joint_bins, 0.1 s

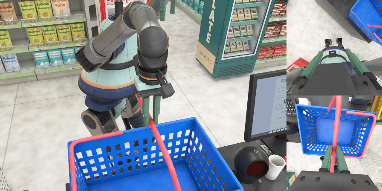R joints 135 -4 111 66 43 95 -11, 435 -457 412, 0 0 -100, -71 -71 0, 14. L joints 146 0 -86 62 -38 115 -104, 283 -30 550, 0 0 -100, 0 -100 0, 80. Torso joints 370. Camera 658 -907 874, -38 70 -60, 88 48 0

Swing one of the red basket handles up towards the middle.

128 129 128 128 128 128 128 38 128 128 128 128 128 128 128 255 128
